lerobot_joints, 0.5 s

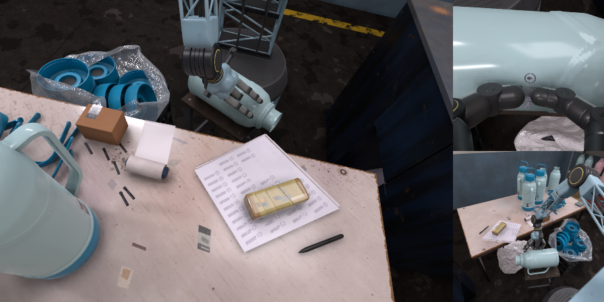R joints 21 66 20 96 -9 54 -63, 585 -7 586, -51 24 -82, 44 90 -1, 6, tips 0 -16 157, 30 119 161, 0 12 159, -30 121 160. Torso joints 405. Camera 1231 33 1237, -52 0 -85, -19 97 12
{"j1.pos": 21.0, "j2.pos": 65.7, "j3.pos": 19.6, "j4.pos": 95.7, "j5.pos": -9.4, "j6.pos": 54.2, "j7.pos": -63.4, "grip.pos": 4, "thumb_x.pos": 0.0, "thumb_y.pos": -16.4, "thumb_z.pos": 156.8, "index_x.pos": 30.3, "index_y.pos": 119.2, "index_z.pos": 161.5, "middle_x.pos": 0.0, "middle_y.pos": 12.5, "middle_z.pos": 159.2, "ring_x.pos": -30.3, "ring_y.pos": 121.5, "ring_z.pos": 159.5, "t1.pos": 404.9}

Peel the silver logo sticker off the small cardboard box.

{"j1.pos": 21.0, "j2.pos": 65.7, "j3.pos": 19.6, "j4.pos": 95.8, "j5.pos": -9.4, "j6.pos": 54.1, "j7.pos": -63.4, "grip.pos": 10, "thumb_x.pos": 0.0, "thumb_y.pos": -19.4, "thumb_z.pos": 157.8, "index_x.pos": 30.3, "index_y.pos": 124.4, "index_z.pos": 156.6, "middle_x.pos": 0.0, "middle_y.pos": 18.8, "middle_z.pos": 160.3, "ring_x.pos": -30.3, "ring_y.pos": 124.4, "ring_z.pos": 157.3, "t1.pos": 404.9}
